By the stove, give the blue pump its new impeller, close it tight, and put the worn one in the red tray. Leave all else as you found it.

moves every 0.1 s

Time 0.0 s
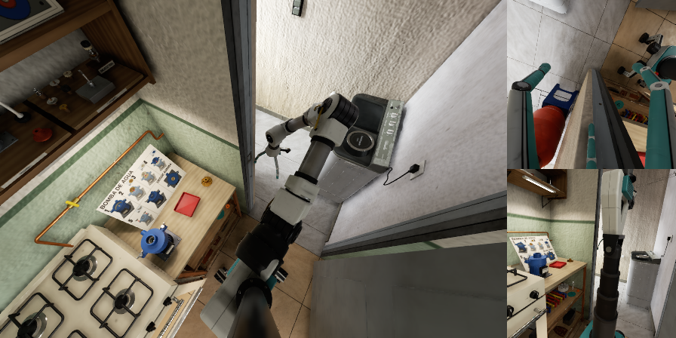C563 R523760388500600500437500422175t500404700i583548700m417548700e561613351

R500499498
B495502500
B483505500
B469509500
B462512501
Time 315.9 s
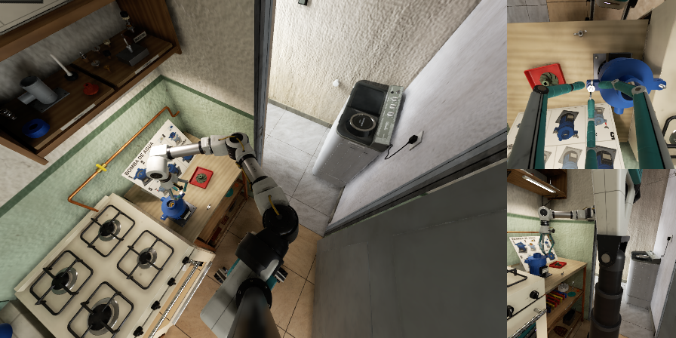C563 R395753342500600500412500453035t500477700i520511700m477512700e481673362

R501485498500474500500m503499500
R501491498500455500500
R500496498500440500500
R500498498500433500500
R499499499500431500500
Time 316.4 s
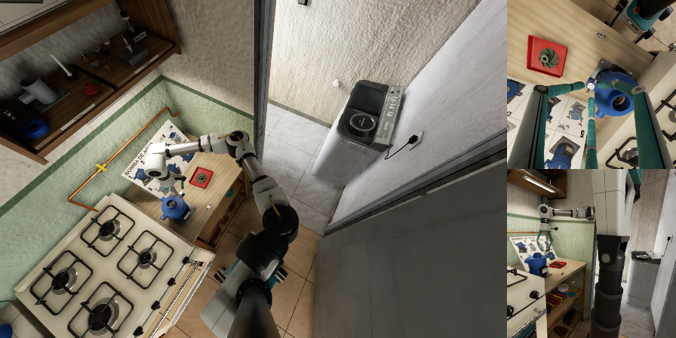C563 R395750342500600500454500411033t500477700i520511700m480511700e481670363

R500499499500431500500
R500499498500431500500
R500499498500431500500
R500499498500431500500
R500499498500431500500
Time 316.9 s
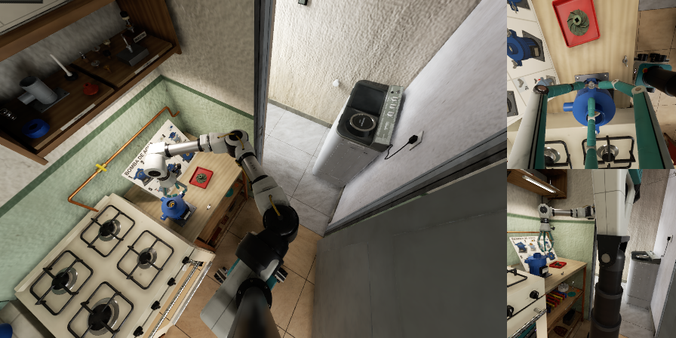C563 R394750341500600499550500413033t500477700i520511700m480511700e480669363

R500499498500430500500
R500499499500430501500
R500498499500430501500
R501498498500431500500
R500498498500431500500e499494501
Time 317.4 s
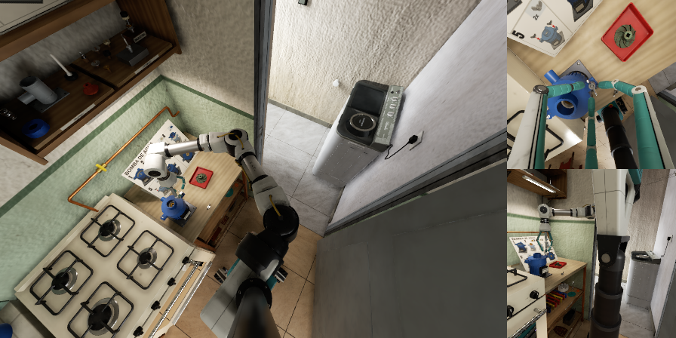C563 R394750341500600499600500495033t500477700i520511700m480511700e480668363

R500499497500431500500
R500499498500431500500
R501499499500431500500
R501499499500431500500
R500499499500430500500
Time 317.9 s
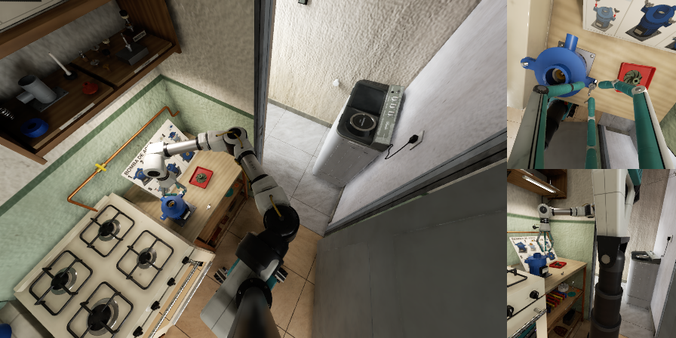C563 R395749341501600500559500580033t500477700i520511700m480511700e480665363

R500499499500430500500
R500499499500431500500
R500499499500431500500
R501499498500431500500
R501499498500431500500
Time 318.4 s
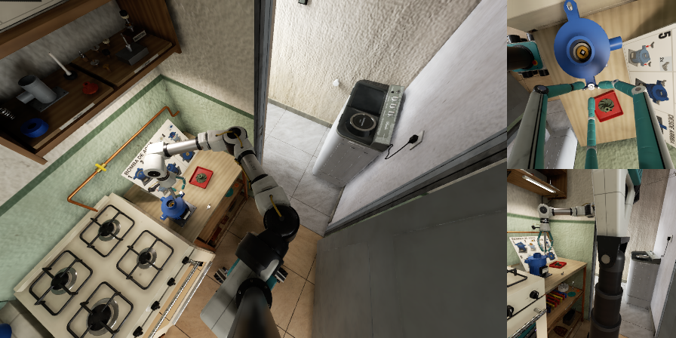C563 R395749341500600500465500594033t500477700i520511700m480511700e480664363

R501499498500431500500
R500498499500430500500
R500498499500433500500e501496501
R500499499500449500500
R501500499500467500500
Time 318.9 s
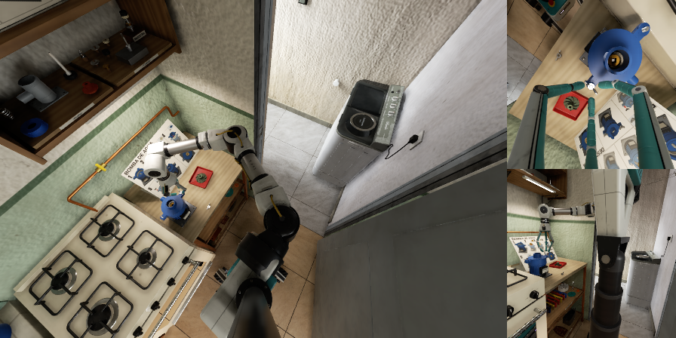C563 R395749342500600500404500526033t500477700i520511700m480511700e480663363

R501505499500484500500
R501510498
R501515498
R500515498
R500511499
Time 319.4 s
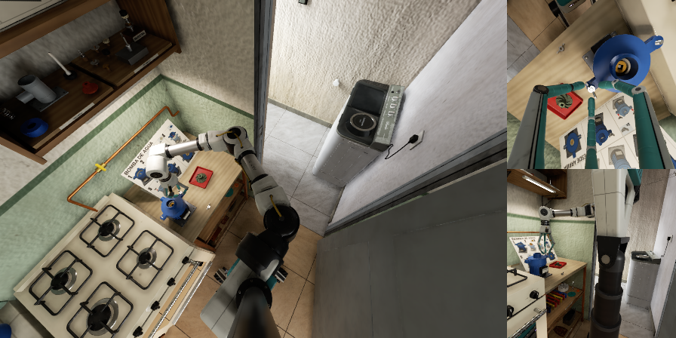C563 R395753342500600500401500513033t500477700i520511700m480511700e480665363

hold
hold
hold
hold
Rt500506500i495497500m505497500
hold
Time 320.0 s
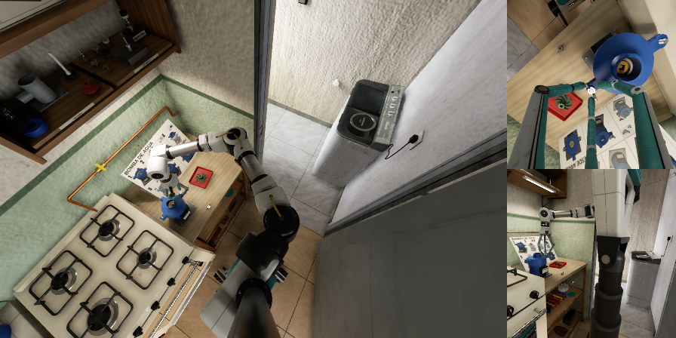C563 R395755342500600500401500513027t500481700i517510700m483510700e480666363

Rt500506500i495497500m505497500
Rt500506500i495497500m505497500
Rt500506500i495497500m505497500
Rt500501500i495497500m505497500
Ri499500500m501500500
R500499498t500507497i493496497m507496497
Rt500514495i487493494m513493494
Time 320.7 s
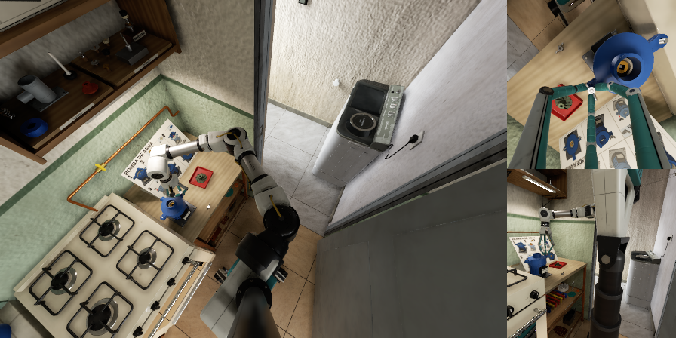C563 R395755342500600500401500513013t500487699i511506700m488506700e480665363

Rt500517494i482490492m518490492
Rt500511497i488493495m512493495
Rm512493495
R500498498500502500500t500510497i488492495
R500498498500514500500
R500498497500528500500
R499498497500539500500
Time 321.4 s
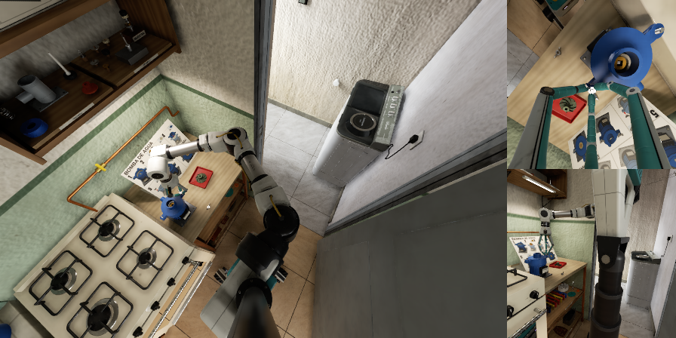C563 R395755342500600500405500531012t500488699i512505700m490506699e480666363

R499498497500544500500t500511496i484493494m513492495
R499498496500546500500t500513496i480493493m513490495
R498498495500546500500t500514495i477493491m513489494
R498498495500546500500i477495492m512489494
R497498495500544500500m511489494
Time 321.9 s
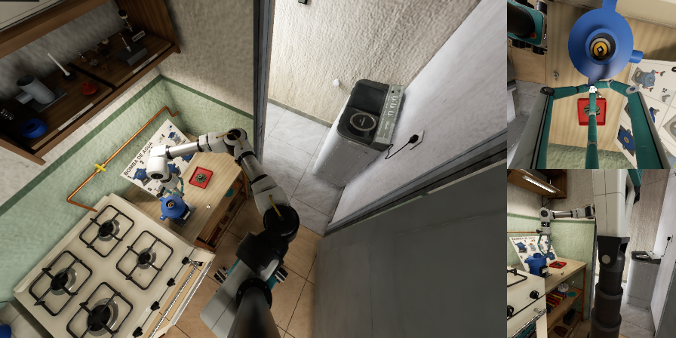C563 R395755341501600500442500581011t500490699i516503700m493507698e479667362

R496498495500532501500i475497492m510488495
R495498496500518501500
R495498496t501511496i472499491m508487495
Rt501511496i471500491
Rt501510497m510496496
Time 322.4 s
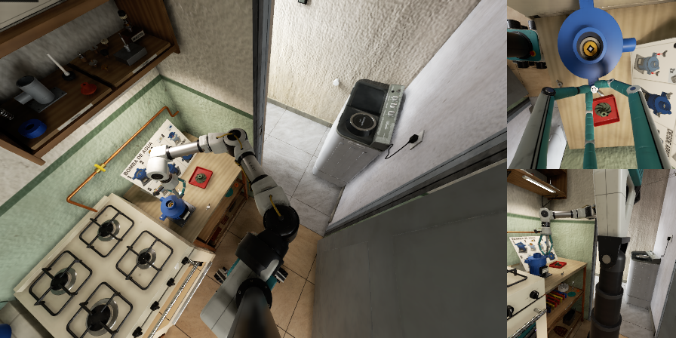C563 R395755340501600500460500592009t500492698i517504700m494498697e478667362

Rt501508497i471500490m513499495
R494498497500497501500
R493498498501490501500t501507498
R493498498501487501500t501503499i486498496m505500498
R493498498500490501500t500499500i500499500m500500501
R494498498i502500501m499502501
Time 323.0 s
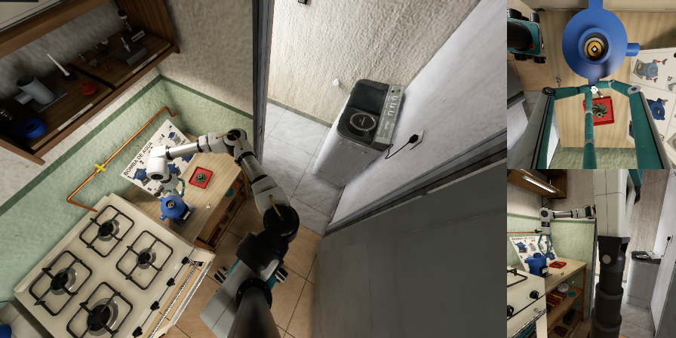C563 R395755341501600500450500586010t500491699i517505700m494496696e478667362

Rt500499499m499503500
Rt500499499i502501500m499504500
Rt500498500i502502500m498504501
Rt500490501i505505499m490511502
Rt500486501i504506499m487515502
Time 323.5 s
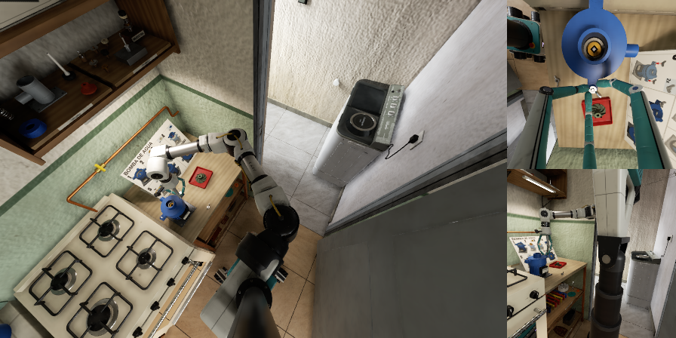C563 R395755341501600500449500586018t500488698i521507700m489500697e479667362

Rt500485501i500504499m488514502
Rt500486502m496505501
Rt500488502i497500500
R497498494500500500500m502498500
Rt500501500
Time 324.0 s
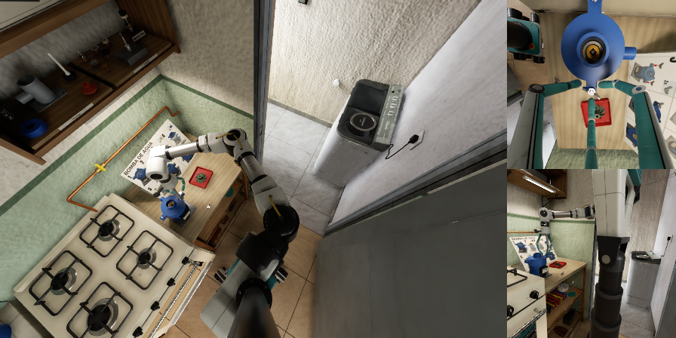C563 R394755340500600500449500586039t500469700i520511699m480512699e479667362

Rt500506499
R502499500t500507499
Rt500505500
hold
hold
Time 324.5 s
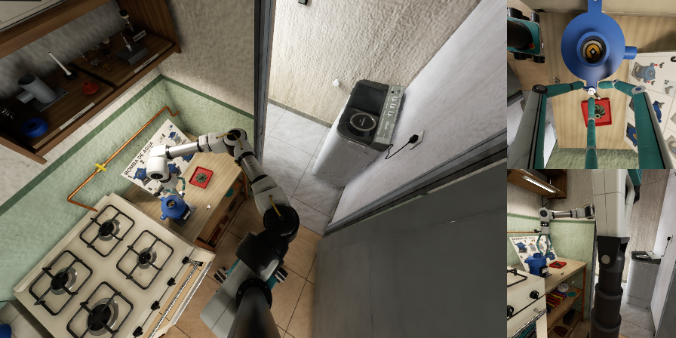C563 R395755341500600500449500586034t500476700i520511699m480511699e480667363

R500492499t500502500
R500485499
R500479499t500503499
R500478499
R500484499
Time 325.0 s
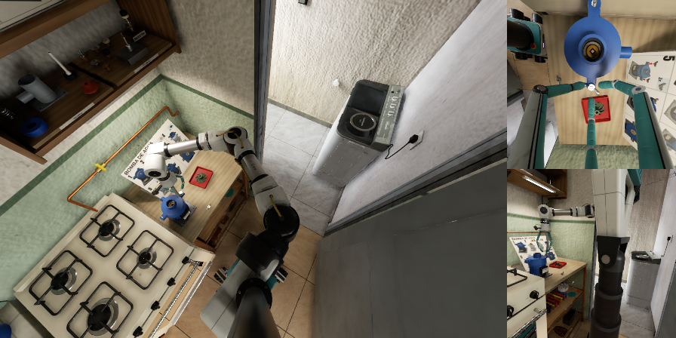C563 R395749341500600500449500586032t500478699i520511699m480511699e480665363

Rt500500501
Rt500499500
Rt500499500
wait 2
R506496498500493500500
R512494498500486500500
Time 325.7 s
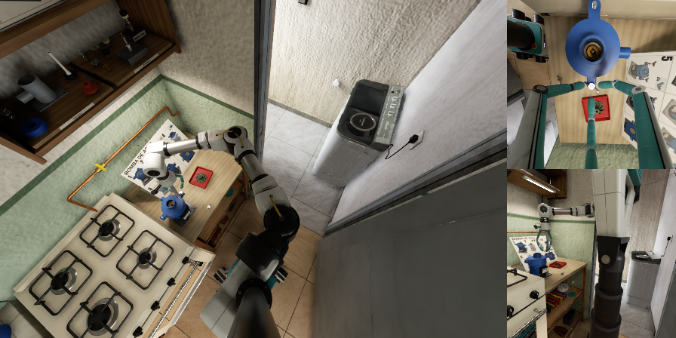C563 R395748341500600500447500585032t500478699i520511699m480511699e480664363

R520492497501480500500
R528493495501479500500e524493510
R536496492500478500500
R544500490500478500500
R548505487500478500500
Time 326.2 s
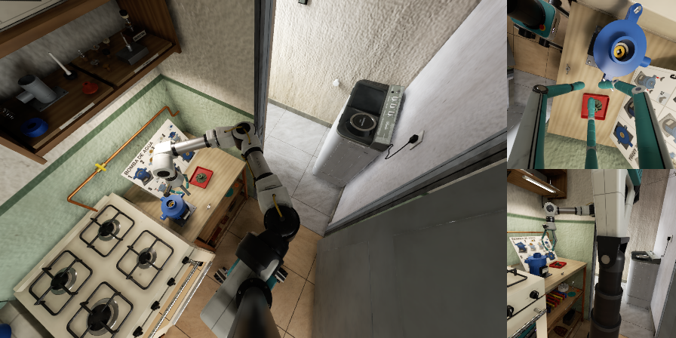C563 R407746339500600501425499566032t500478699i520511699m480511699e491661367

R548509485500478500500
R542513484500479499500
R534517485500479499500
R525525487500478499500
R518534489499479499500
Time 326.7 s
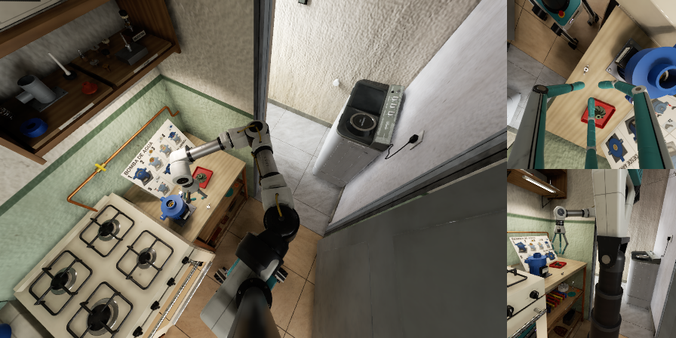C563 R423752334499600501408499540032t500478699i520511699m480511699e502664370

R513542492499485499500
R509546494
R505547496e499518496
R502545496
R500541498
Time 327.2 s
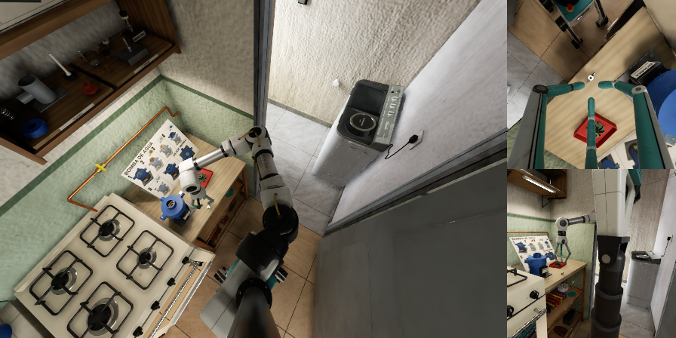C563 R427772332501600500404501527032t500478699i520511699m480511699e502672369

R499537498
R500530499
R500521499501500501500
R500512499
hold
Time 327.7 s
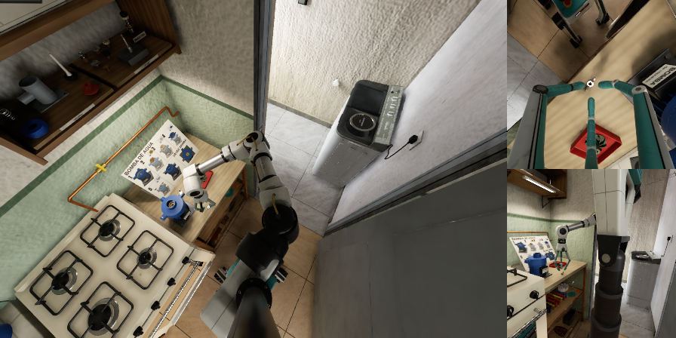C563 R426784332500600500404500527032t500478699i520511699m480511699e501678367

hold
hold
hold
R501501498
R501504498500501500500
R501507498
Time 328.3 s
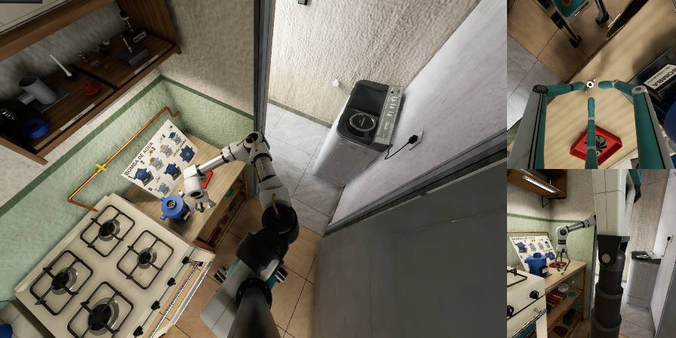C563 R426785332500600500404500528032t500478699i520511699m480511699e500678367

R501509498500501500500
R501511499500501500500
R501511499500501500500
R501511499500501500500
R501511499500501500500m500501500
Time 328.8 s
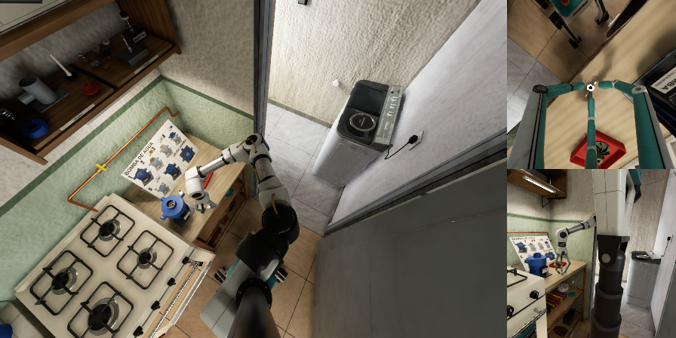C563 R427790332500600500404500529032t500478699i520511699m480511699e500681366

R501510498500502500500m501500500
R500508498
R500504498
hold
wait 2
Rt500505500i496498500m503498500
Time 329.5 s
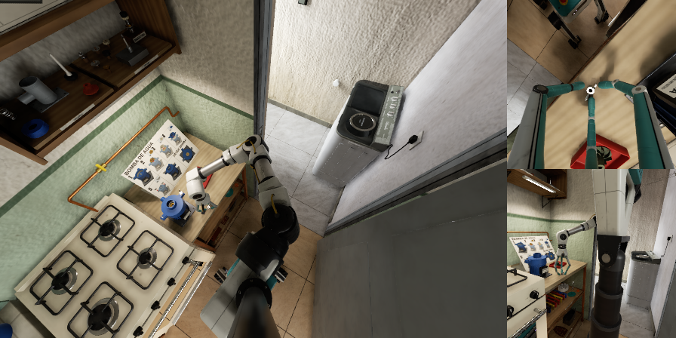C563 R427793332500600500405500531032t500478699i520511699m481511699e500682366

hold
Rt500505500i496498500m503498500
Rt500504500i496498500m503498500
Rt500504500i496498500m503498500
Rt500504500i496498500m503498500
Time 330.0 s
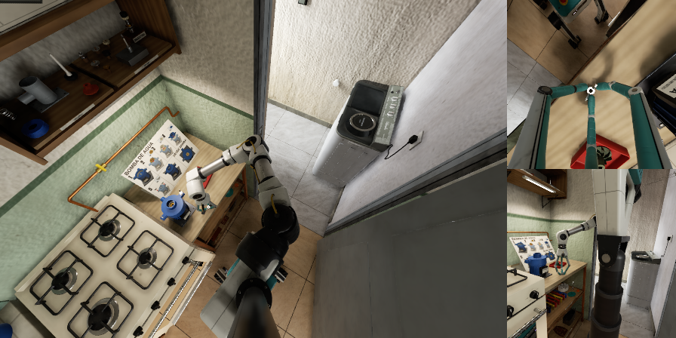C563 R427793332500600500405500531018t500485699i513508699m486508699e500682366

Rt500505500i496497500m503498500
Rt500499500i496497500m503498500
Rt500499500i495497500m499500501
Rt500504498i496497498m503499499
Rt500511497i492495496m508496497
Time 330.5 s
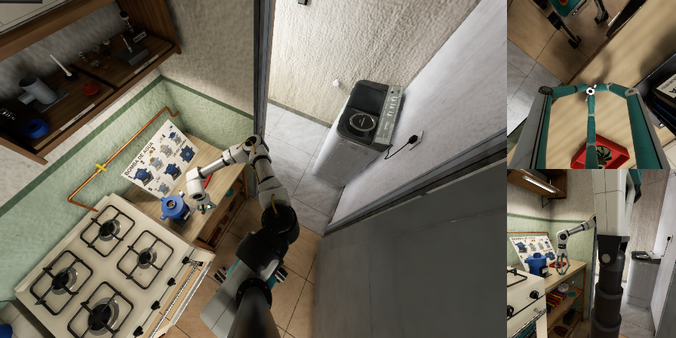C563 R427793332500600500405500531014t500486699i510506700m488507700e500682366

Rt500515495i488492494m515492494
Ri486491494m515490494
Ri486490494m514489494
hold
Rt500508498i490493496m509492496
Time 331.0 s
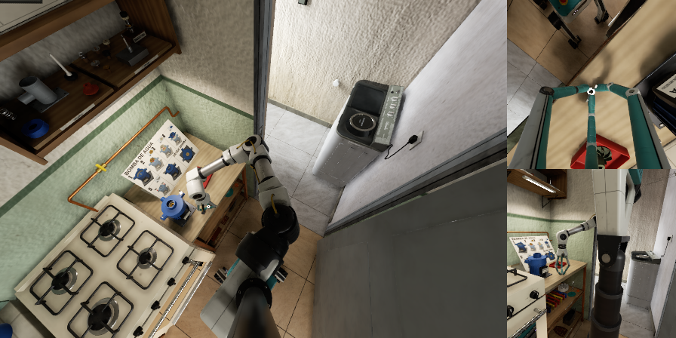C563 R427793332500600500405500531012t500488699i510507699m488507699e500682366

hold
R500494499
R501488499t500509497i491493496
R500479499
R500472498
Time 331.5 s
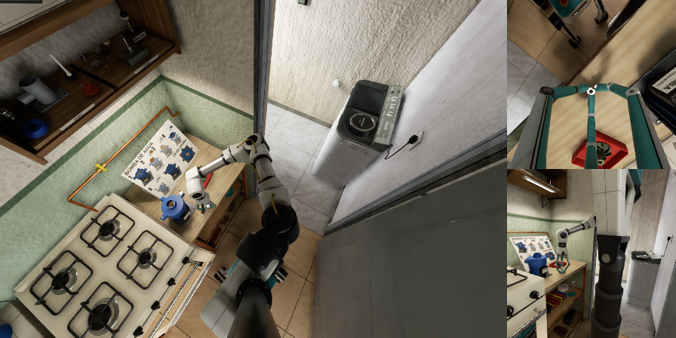C563 R427789332500600500405500531012t500488699i510506699m488507699e500681366

R499464498
R499458498
R499453498
R499451498
R498450497
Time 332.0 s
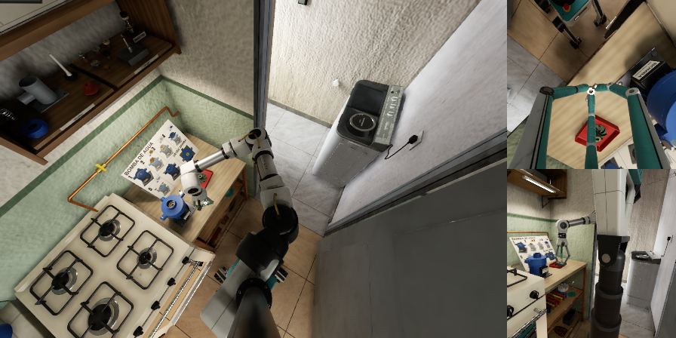C563 R426772332500600500405500531012t500488699i510506699m488507699e503674368

R496451497
R496455495m509492496
R495459494
R491465493500497500500
R487470491500494499500
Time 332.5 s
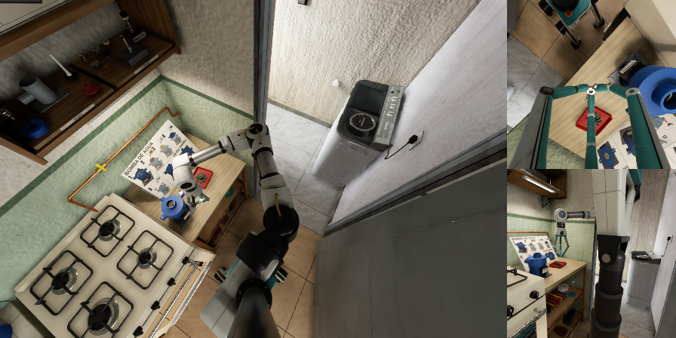C563 R424755330500600500404500529012t500488699i509506699m488506699e502666370

R479473488500492500500e479487497
R472475484500491499500
R464477481501491500500
R459480479501491500500
R456484479500491500500
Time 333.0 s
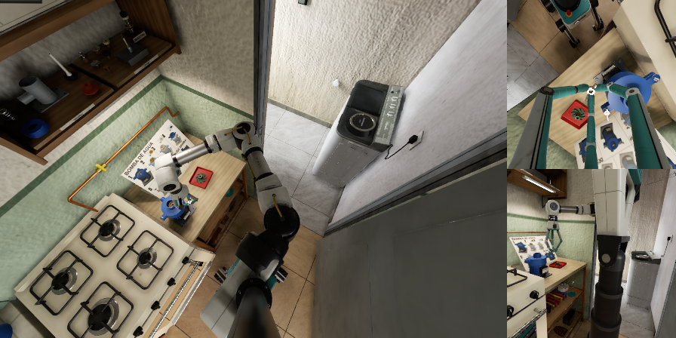C563 R411745324500600500401500517012t500488699i509506699m488506699e489662367

R456489478500491500500t500510497i492492496
R457494479500491500500
R458496479500491501500
R458498479500491501500
R457498479500491501500
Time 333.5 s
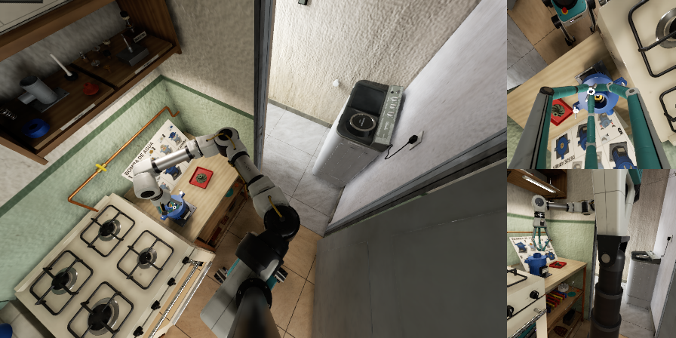C563 R393743316501600500400501504012t500488699i510506699m488506699e472661359

R458500480501490501500
R459500482501490501500
R465502484500491501500
R471504486500492501500
R479507489500493501500
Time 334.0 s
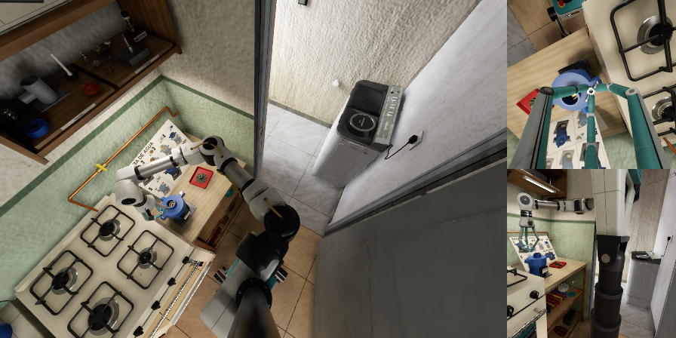C563 R378744310500600500400500491012t500488699i510506699m488506699e458662350

R486510492
R493508495
hold
hold
R500499498
Ri493493496
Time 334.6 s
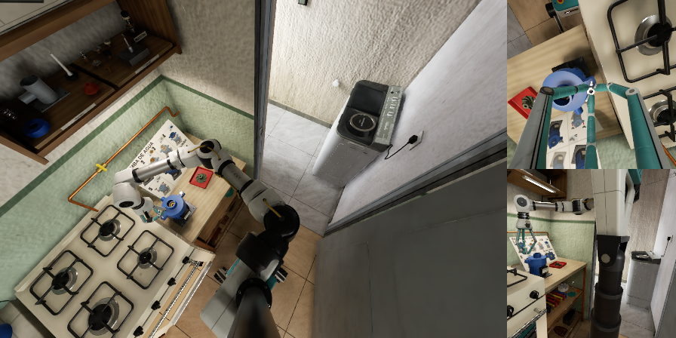C563 R375747309500600500401500488012t500488699i510506699m488506699e455664347

hold
R500500498
R500503498
R500505498
R500506497
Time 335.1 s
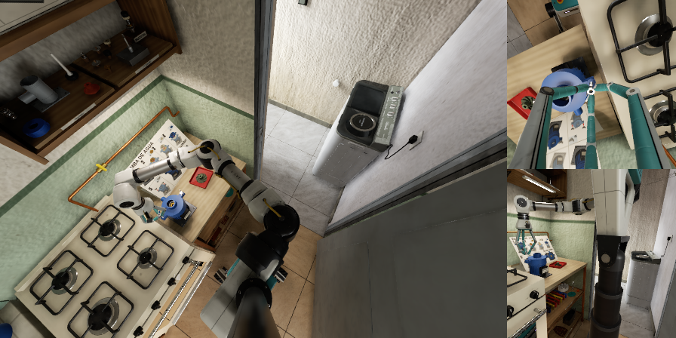C563 R375748309500600500401500488012t500488699i510506699m488506699e455664347

R501506497
R501507497
R501507498
R500507498
R500506498
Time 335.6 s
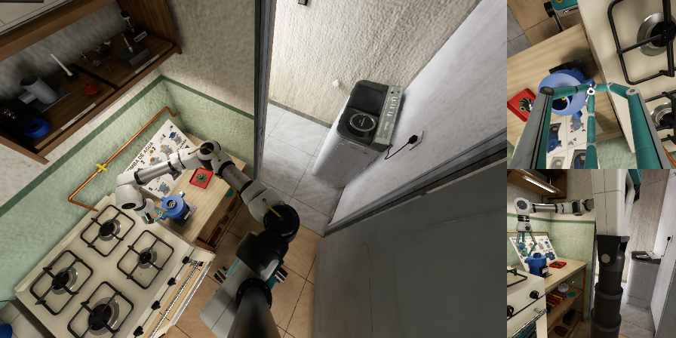C563 R375751308500600500401500488012t500488699i510506699m488506699e455666347

Rt500511496i493493497m508492496
hold
hold
hold
R501499500
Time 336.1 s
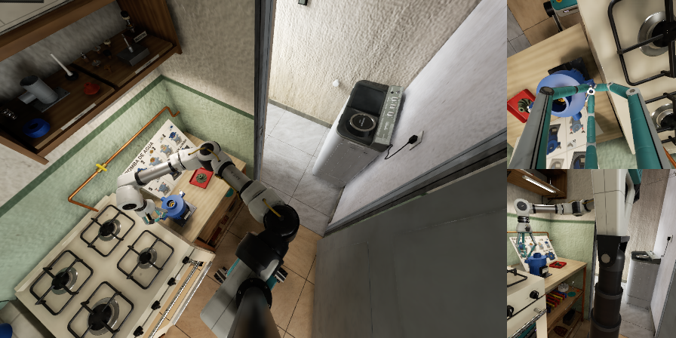C563 R375752308500600500401500488012t500488699i510506699m488506699e455667347

R501499501
R501500501
hold
R500502499
R500502498
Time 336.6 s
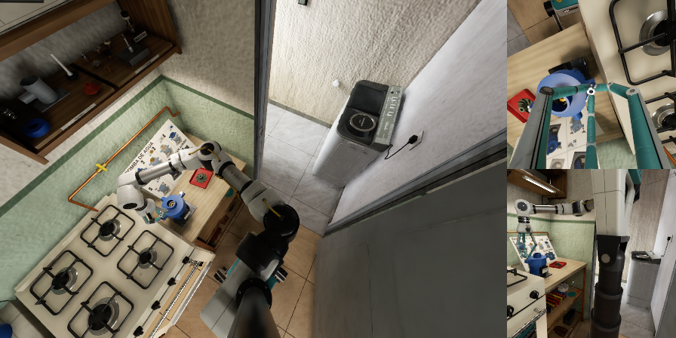C563 R375753309500600500401500488012t500488699i510506699m488506699e455667347

R500503498
R501502498
R501502499
R500502499
R500502499
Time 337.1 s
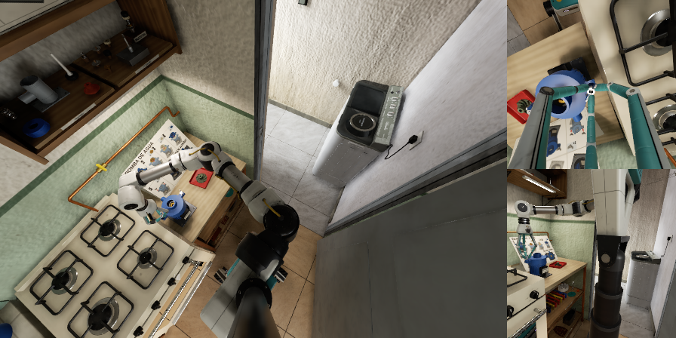C563 R376754309500600500401500488012t500488699i510506699m488506699e455668347

R500502498
hold
hold
R500499499
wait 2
R500500499500508500500
R500500499500516500500
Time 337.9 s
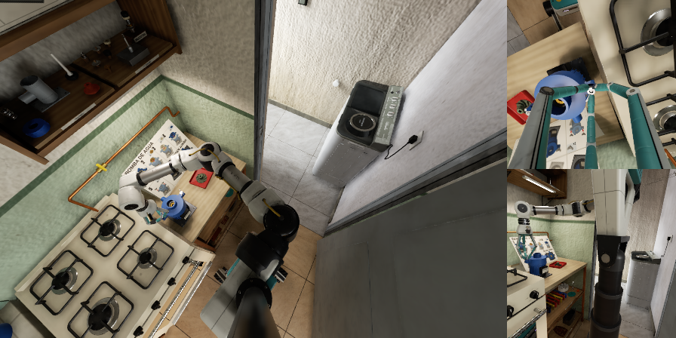C563 R375755309500600500401500490012t500488699i510506699m488506699e455668347

R500500499500522500500
R500500499500524500500
R500501499500525500500
R500501499500526500500i491494497m508490497
R500501499500526500500t500512496i489493496m509489496
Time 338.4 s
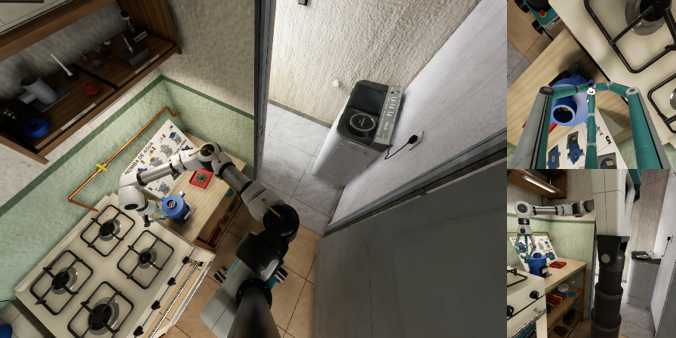C563 R375755309500600500403500523012t500488699i511505699m489506698e455669347

R500500499500525500500t500513495i487492495m511488495
R500500499500525500500
R500501499500525500500
R500500499500526500500
R500500499500526499500
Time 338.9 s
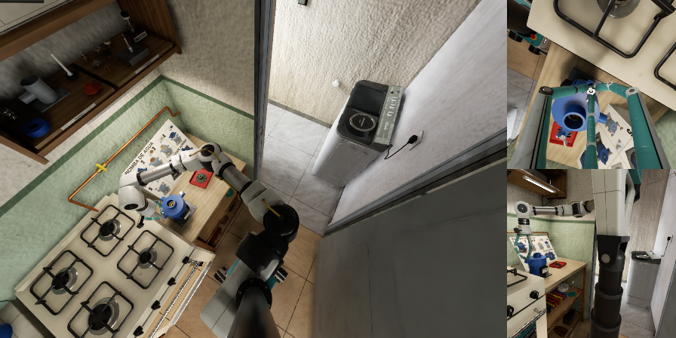C563 R375755309500600500417500556012t500487699i511505699m489506699e455669347

R500500499500526499500
R500500499501525500500
R500500499501525500500
R500500499500525500500
R500500500500525500500
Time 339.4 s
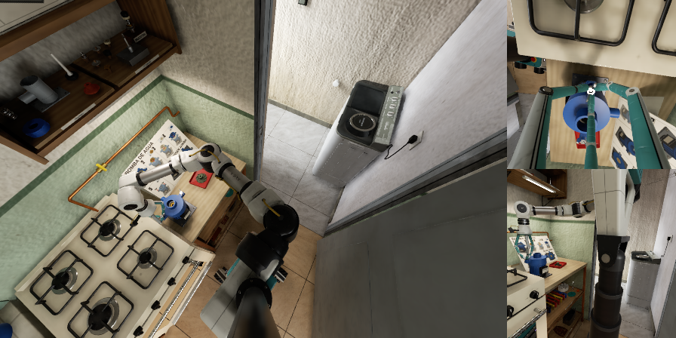C563 R375755309500600500443500582012t500487699i510505699m489505699e454670346

R500500500500526500500i487493495m510488495
R500500500500526500500
R500501500500526500500
R500501500500525500500
R500500500501525500500
